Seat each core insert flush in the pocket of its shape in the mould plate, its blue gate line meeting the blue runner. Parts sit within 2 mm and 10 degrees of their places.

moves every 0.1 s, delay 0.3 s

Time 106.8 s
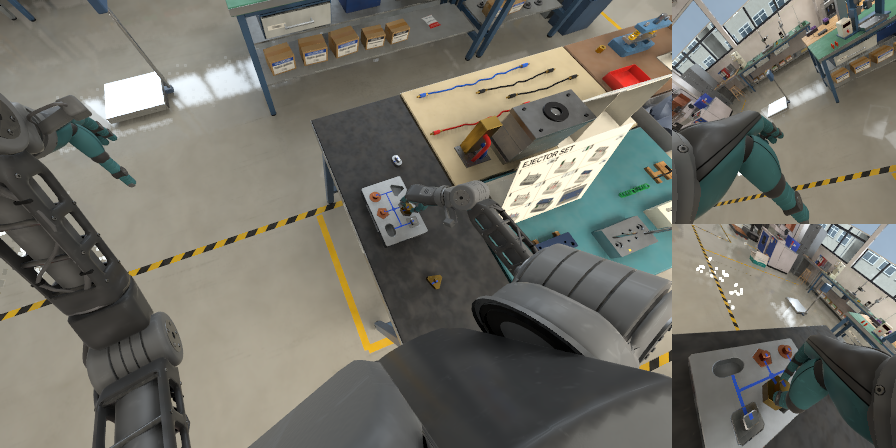C572 R563684331500600500418500557007t515533624i515565625m507545563r490542556e620623239 L395588316500600500558500419096t515512623i521394624m504394625r487393622e416604232

R501507505
R500505503501501500500
R500503502
hold
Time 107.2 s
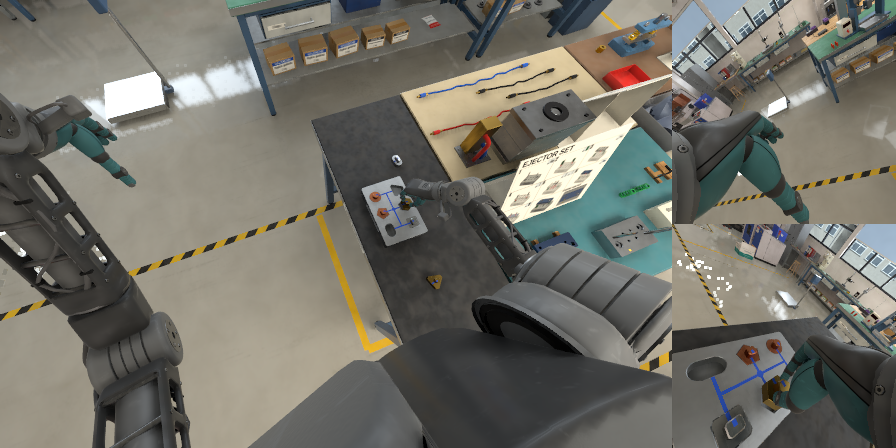C572 R564687336500600500423500564007t515533624i516565625m507545563r490543556e617626241 L395588316500600500558500419096t515512623i521394624m504394625r487393622e416604232

hold
hold
hold
hold
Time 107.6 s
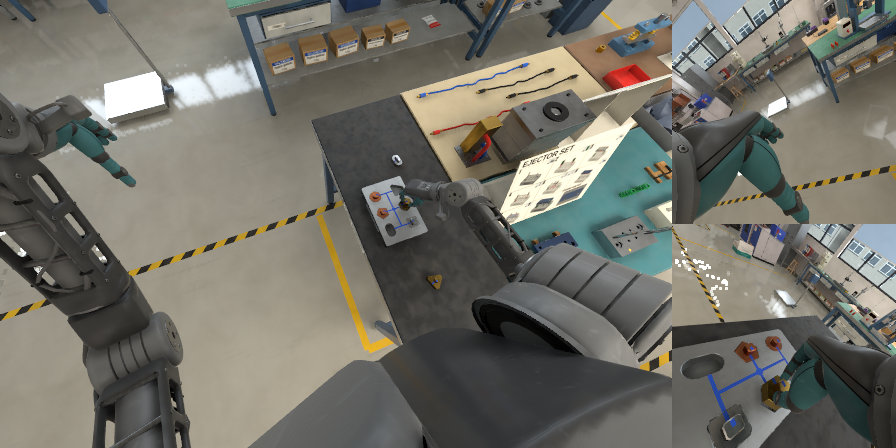C572 R564689337500600501423500564007t515533624i516565625m507545563r490543556e617626242 L395588316500600500558500419096t515512623i521394624m504394625r487393622e416604232

R500500500501500500500
R501501500502500501500
R501502499503500501500
R501503500
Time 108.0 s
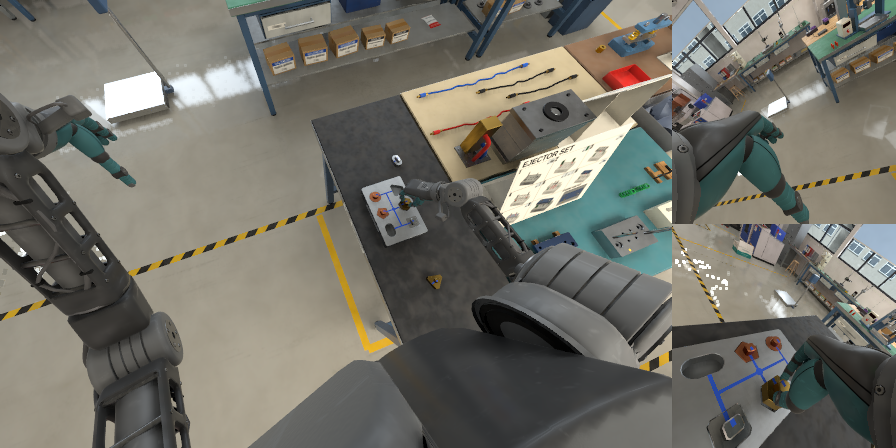C572 R564689337500600501423499564007t515533624i516565625m507545563r490543556e617626241 L395588316500600500558500419096t515512623i521394624m504394625r487393622e416604232

R500503501
R500502501
R500502500
R500503500
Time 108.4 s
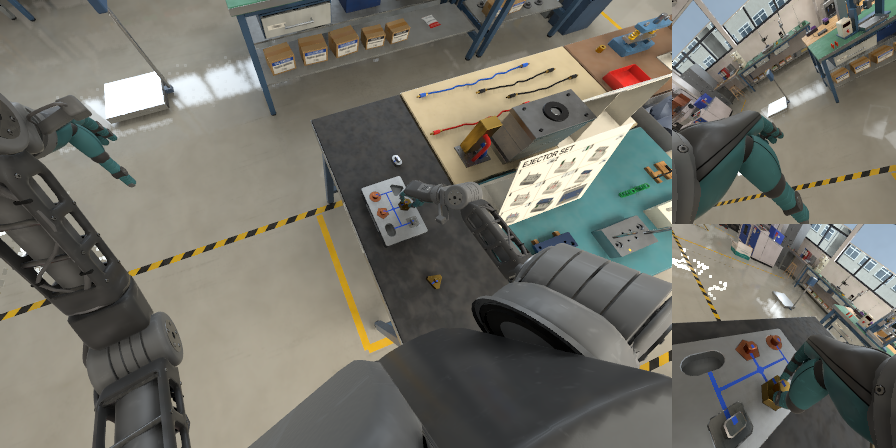C572 R564690337499600504424497564007t515533624i516565625m507545563r490543556e616626240 L395588316500600500558500419096t515512623i521394624m504394625r487393622e416604233

R500502501
R500502501
Re497503500
R499502500
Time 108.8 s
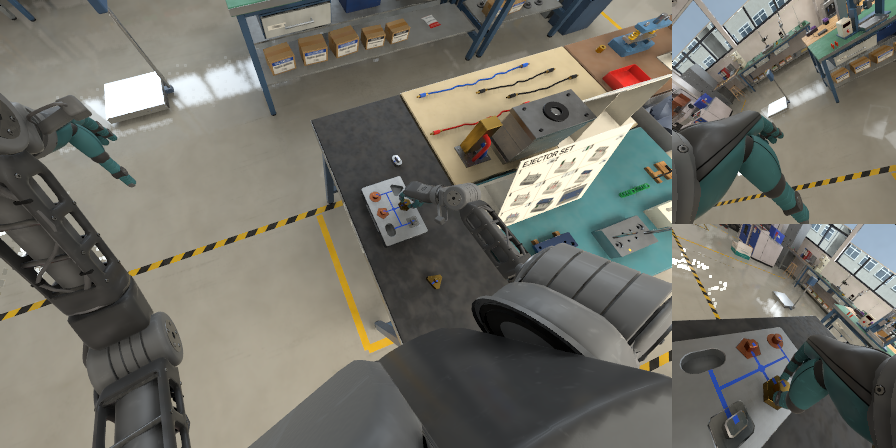C572 R564692337499600504424497564007t515533624i516565625m507545563r490543556e616627240 L395588316500600500558500419096t515512623i521394624m504394625r487393622e416604232

R499502500
R500503500
R500502500
R499502500
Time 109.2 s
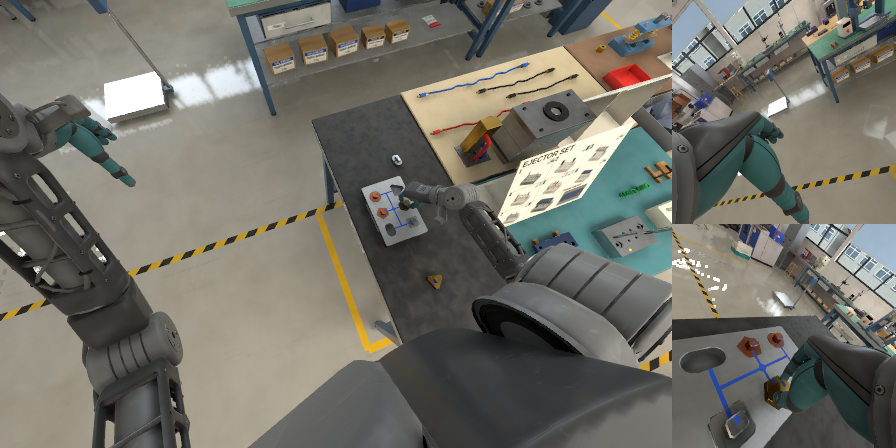C571 R567695336499600504423497564007t515533624i516565625m507545563r490543556e619629239 L398590314500600500559500419096t515512623i521394624m504394625r487393622e419606231

R499502500
R499502500
R499502500
hold
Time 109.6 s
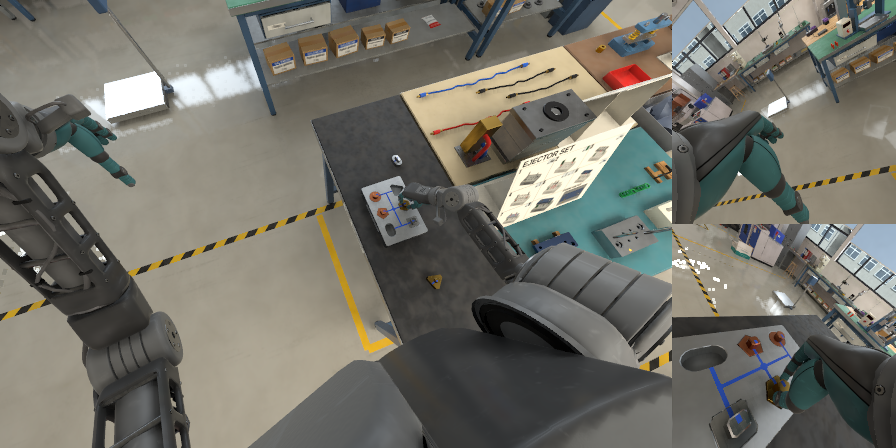C571 R567696336499600504423497564007t515533624i516565625m507545563r490543556e618629239 L398590314500600500559500419096t515512623i521394624m504394625r487393622e419606231

R500501500t502509498i501490497
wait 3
R500499500
hold
Rt501510497
hold
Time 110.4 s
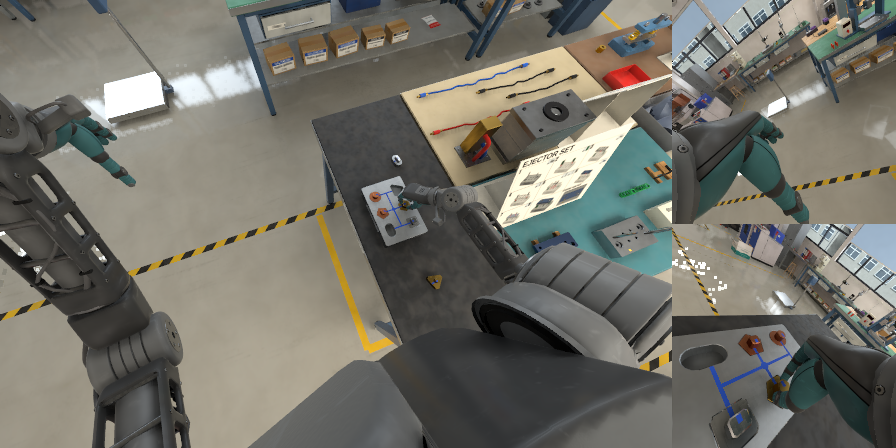C571 R567697336499600504423497564007t516533624i516565625m507545563r490543556e618630239 L398590314500600500559500419096t515512623i521394624m504394625r487393622e419606231

R500500500t501508498i501492498
Rt500503499i500497499
Rt500499500i500501500
Rt500496500i500503500
Rt500495500i500505500
Rt500487500i500510500m500499505r500498504
Rt500490500i500506500m500500506r500499505
Rt500492500i500502500m500500506r500499505
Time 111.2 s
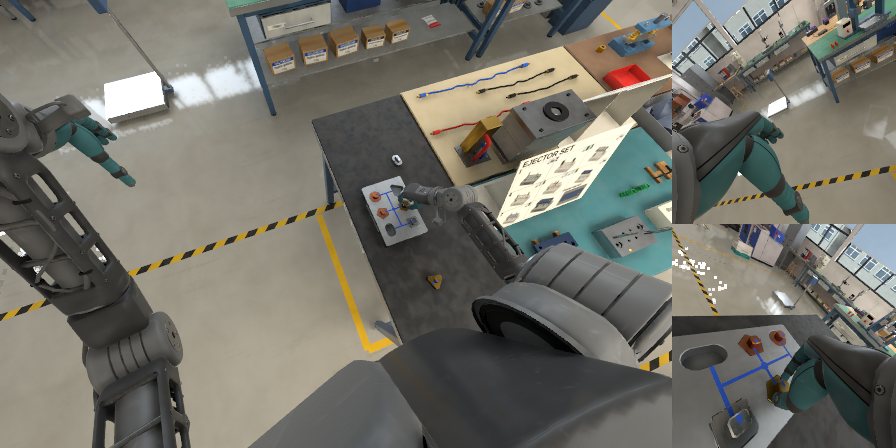C571 R567697336499600504423497564010t516531625i515567625m507545563r490543556e618630239 L398590314500600500559500419096t515512623i521394624m504394625r487393622e419606231

Rt499496499m499500506r500499506
Rm499499505
Rt499500500r500499504
R500499500t500502500m500500502
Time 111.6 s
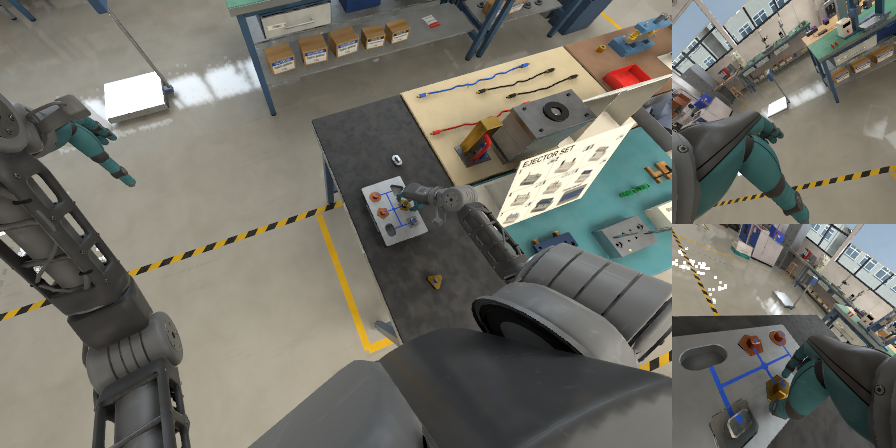C571 R567696336499600504423497564024t516520625i515574625m507544569r490542560e618630239 L398590314500600500559500419096t515512623i521394624m504394625r487393622e419606231

R501497501
R501492501
R500488501
R500486501
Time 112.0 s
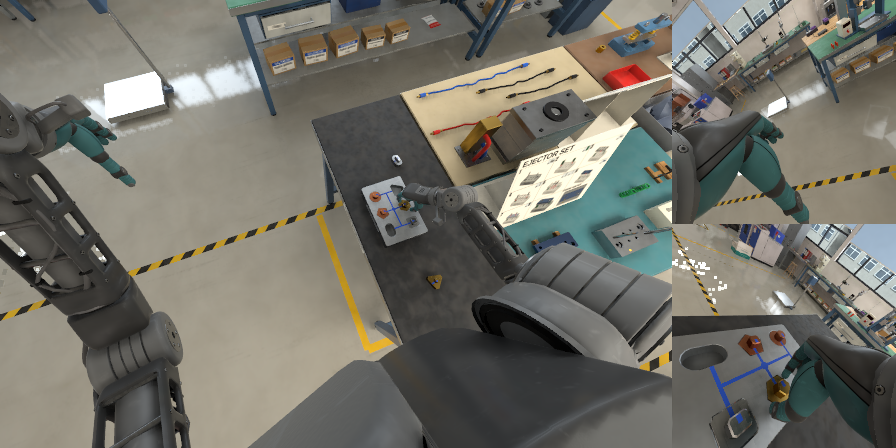C571 R567696336499600504423497564024t515519624i515573625m506543574r490540566e618630239 L398590314500600500559500419096t515512623i521394624m504394625r487393622e419606231

R500486501
hold
R500497500
hold
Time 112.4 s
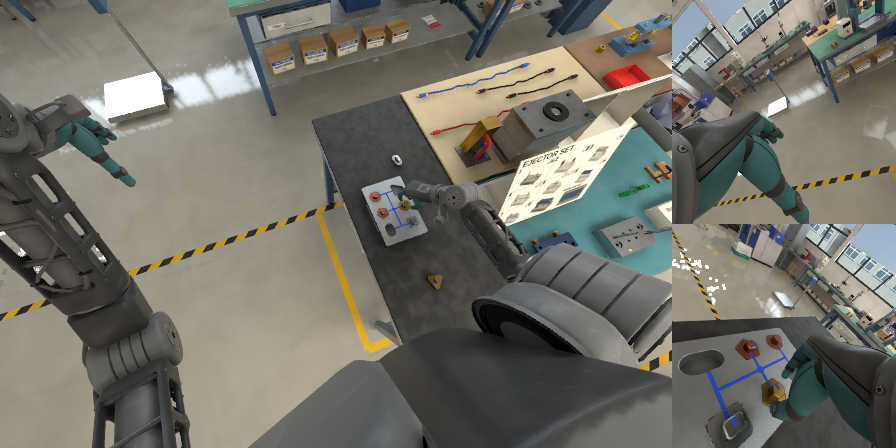C571 R567692336499600504423497564023t515520624i515573625m506543574r490540566e619629239 L398590314500600500559500419096t515512623i521394624m504394625r487393622e419606231

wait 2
Rt500497501i500505501m500500504
Rt500487502i502512502m499501519
Rt500476501i503524501m498529544
Rt500473498i505526498m500555545
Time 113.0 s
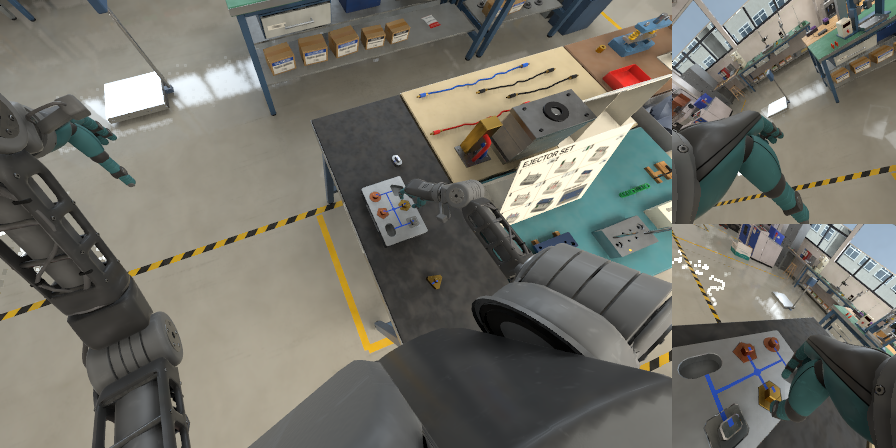C571 R567690336499600504423497564023t515520624i515573625m506543574r490540566e620628239 L398590314500600500559500419096t515512623i521394624m504394625r487393622e419606231

Rt500480497i505517497m500553529
Ri505509498m502537508
Rm501517500
hold
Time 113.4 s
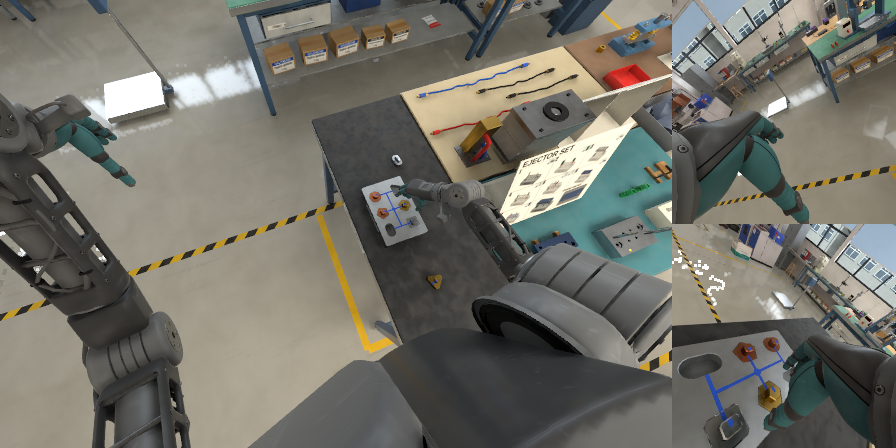C571 R567690336499600504423497564068t515499625i518597627m505567618r490540566e620628239 L398590314500600500559500419096t515512623i521394624m504394625r487393622e419606231

hold
R500500498500499500500t500506501i500494501m500495500
R501499495500498500500t500510501i500492501m500489500
R504499489500496500500i500492501m500488500
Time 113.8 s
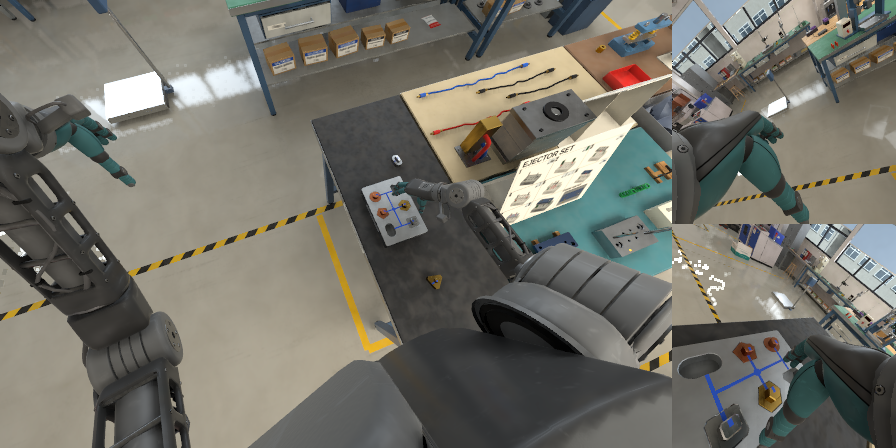C571 R567690336499600504423497564096t515488623i523605624m506604626r490540566e620628239 L398590314500600500559500419096t515512623i521394624m504394625r487393622e419606231

R506500483499494499500t500511500i500490500m500492500
R507500477499492499500t500503500i500499500m500499500
R507499473499490500500t500508501i500496500m500497500r500500499
R509500471499489500500t500507500i500491500m500490500r500500501
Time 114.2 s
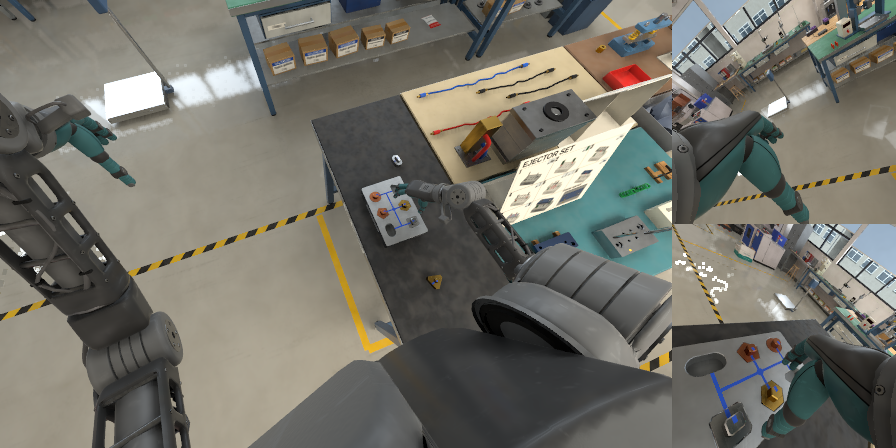C571 R567690334499600504421497562085t515497624i523598625m506596625r490540566e621627238 L398590314500600500559500419096t515512623i521394624m504394625r487393622e419606231

R510501471499489500500t500513500i500489500m500488500r500500501
R509500471499489500500t500510500i500489500m500488500r500500501
R509500470500489499500t500511500i500489500m500488500e506485483
R510500471500489499500t500510500i500488500m500488500e496493477
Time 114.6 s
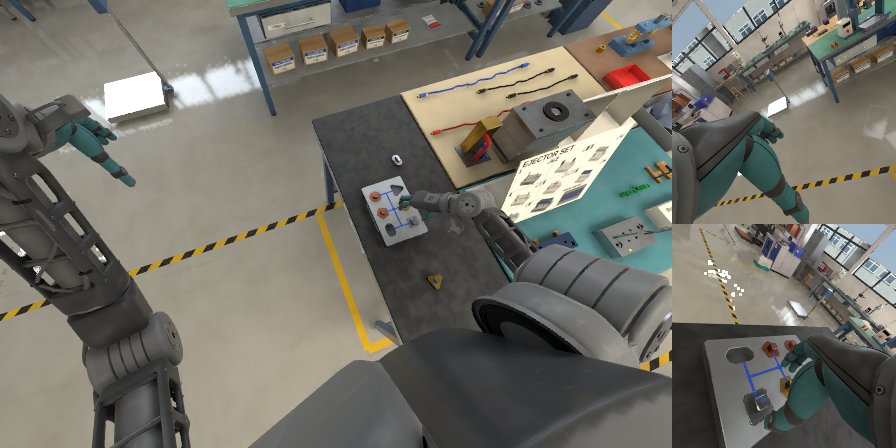C571 R571689323499600503414498550070t515505625i523591626m506591625r490540566e627620232 L398590314500600500559500419096t515512623i521394624m504394625r487393622e419606231

R510502471499490500500t500509500i500493500m500495500e487501473
R509501470499489500500t500502500i500494500m500495500e482504472
R510501469499489500500t500502500e482503473
R510500469498489499500t500502499i500497499m500496499r500500499e490495478
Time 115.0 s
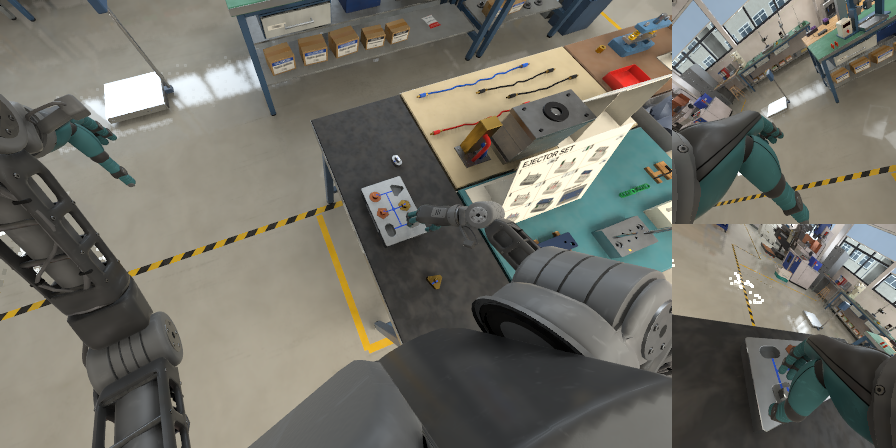C571 R575690311500600502407499536042t515518625i523576626m506574625r490540567e629614225 L398590314500600500559500419096t515512623i521394624m504394625r487393622e419606231

R509500470499490499500t500502500i500499500m500499500
R509499472499490500500
R509500472499490500500
R509502472499492500500
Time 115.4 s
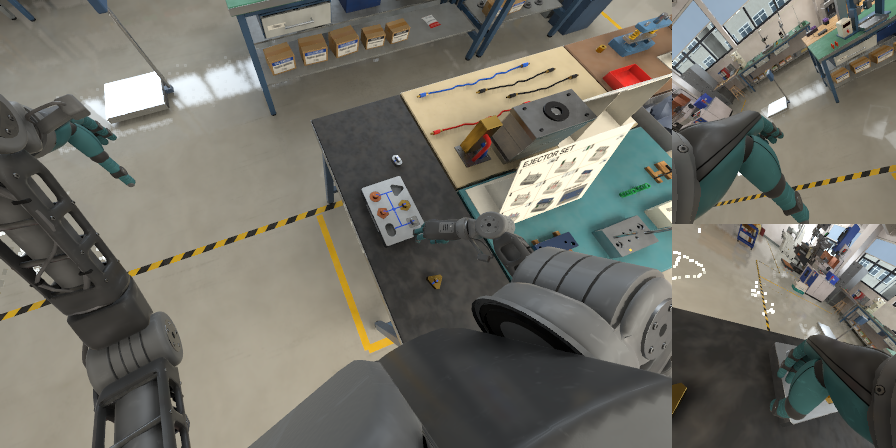C571 R579690298500600501402500521032t515523624i523570625m506570625r490540566e622614214 L398590314500600500559500419096t515512623i521394624m504394625r487393622e419605231

R509505471499494500500
R509506471500496500500e492489480
R509504472500497500500e481496476
R509504471500497500500e473500473
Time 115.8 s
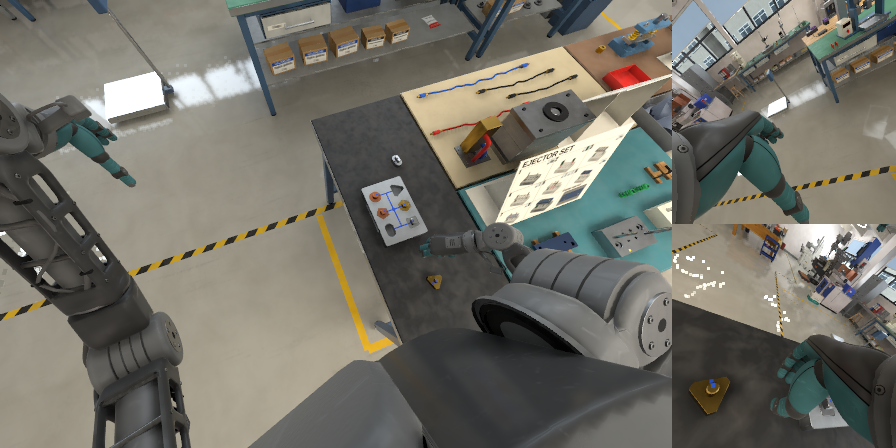C572 R579688287500600500400500508031t515524625i523570626m506570625r490540566e620605209 L395588316500600500558500419096t515512623i521394624m504394625r487393622e416604232

R509505472e471501476
R507508478499498500500e480501484
R504509487
R502508495
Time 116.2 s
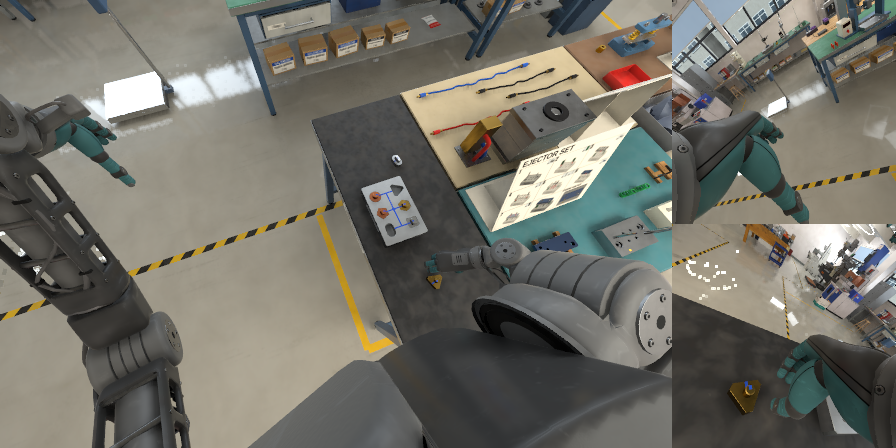C571 R586692274500600501400500502031t515524625i523570626m506570625r490540566e617604198 L398590314500600500559500419096t515512623i521394624m504394625r487393622e419606231

R502506497
R501503499
R500501500
hold
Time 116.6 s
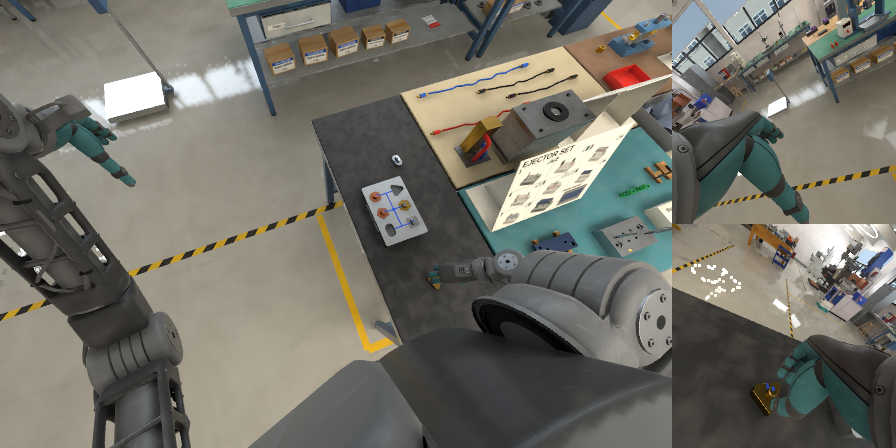C571 R589695267500600500400500500031t515524625i523570626m506570625r490540566e611605194 L398590314500600500559500419096t515512623i521394624m504394625r487393622e419606231

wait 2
R501501499
R501502499
R500504498
R500506498t500503499i500498499m500498499e502499501
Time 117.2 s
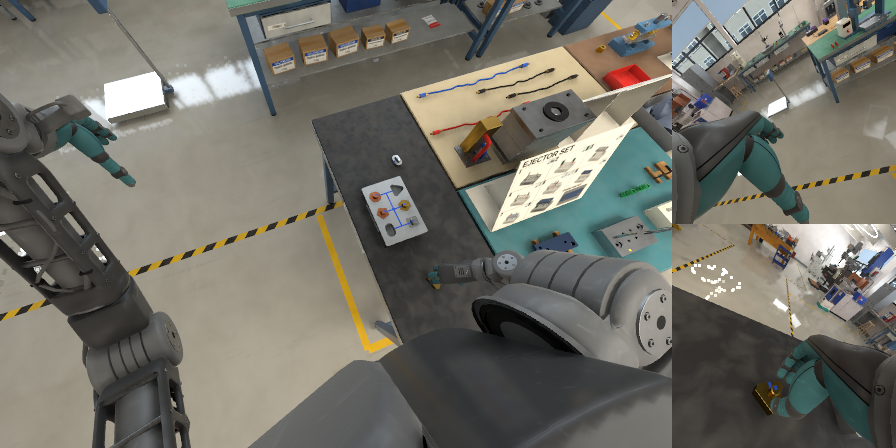C571 R589696267500600500400500500031t515524625i523570626m506570625r490540566e611605194 L398590314500600500559500419096t515512623i521394624m504394625r487393622e419606231

R500506498t500508499i500496499m500496499r500500498e504499502
R500505499t500502500i500499500m500499500r500500501e503500502
R500505500t500504499i500498500m500498500r500500499
R501505500t500498500i500501500m500501500r500500501
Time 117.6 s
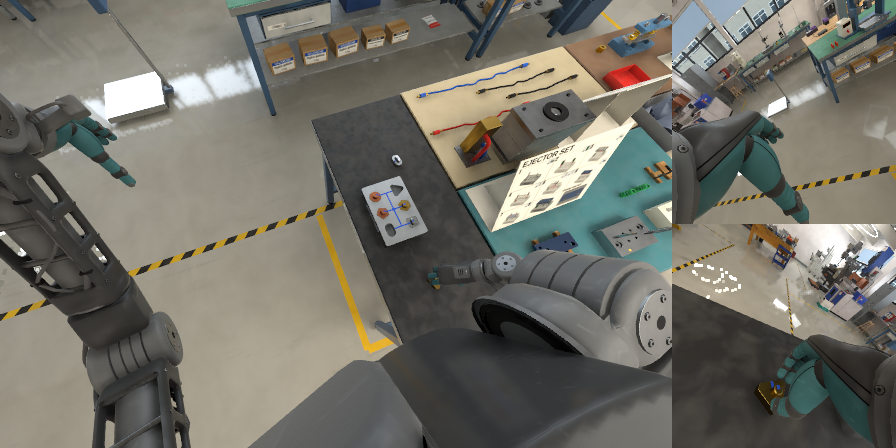C572 R586696267500600500400500501030t515524624i523569625m506569625r490540566e608603195 L395588316500600500558500419096t515512623i521394624m504394625r487393622e416604233

R500504500t500503500i500499500m500498500
Rt500498500i500501500m501500500
Rt500503500i500498500m500498500
Rt500499500i500501500m500501500
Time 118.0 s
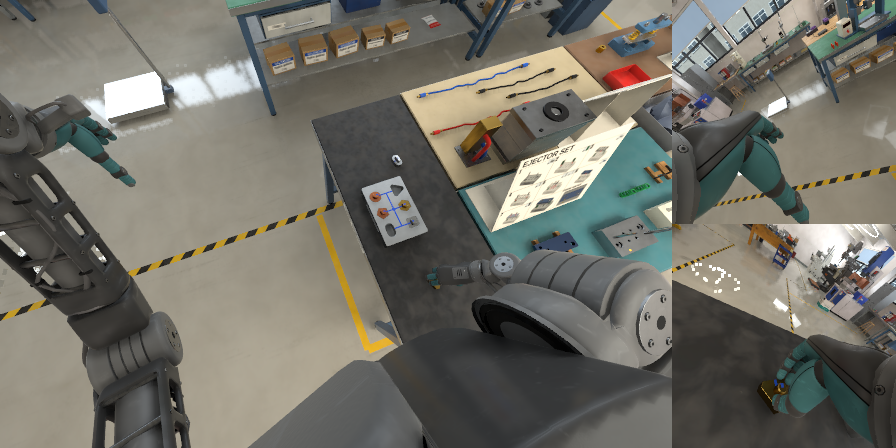C571 R589700266500600500400500500023t515529623i523567625m506567625r490540565e612605195 L398590314500600500559500419096t515512623i521394624m504394625r487393622e419606231

Rt500504500i500499500m500498500
Rt501507498i500497499m500497499r500500497
Rt501509498i500495499m500495499
Rt500496501i500500501m500501501r500500501
Ri500496501m500497501
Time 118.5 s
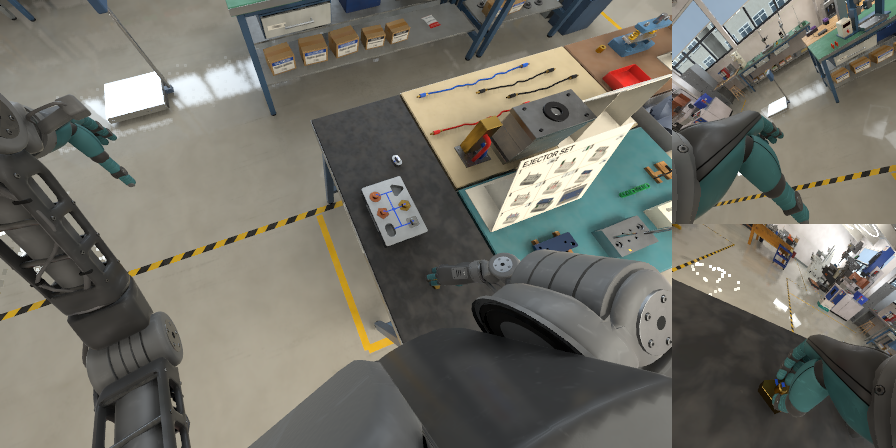C571 R589700266500600500400500500022t515530624i523567625m506566625r490540566e612605195 L398590314500600500559500419096t515512623i521394624m504394625r487393622e419606231

Ri500498501m500497501
R500501500i500495500m500495500
Rt500501500i500499500m500499500
Rt500506499i500498499m500498499r500500499
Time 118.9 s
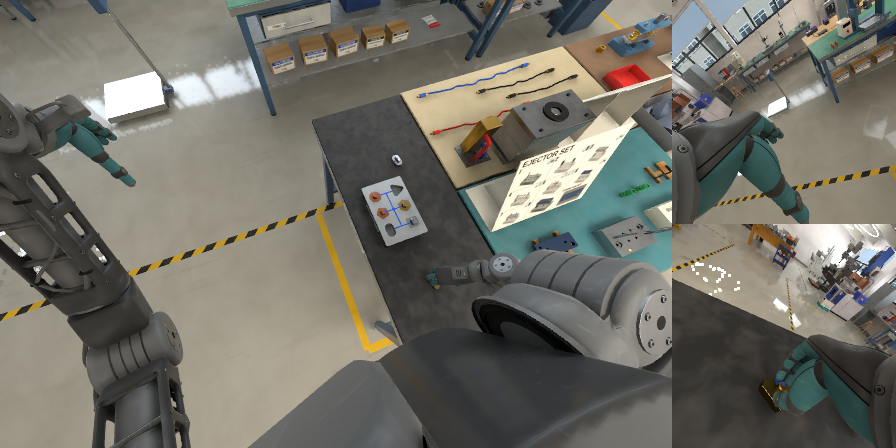C571 R589700266500600500400500500018t516531624i523564625m506564625r490540565e612605195 L398590314500600500559500419096t515512623i521394624m504394625r487393622e419606231

Rt501511498i500497499m500497498r500500497
Ri500497499
Ri500497499m500496498r500500497
Rt500505499i499496499r500500497
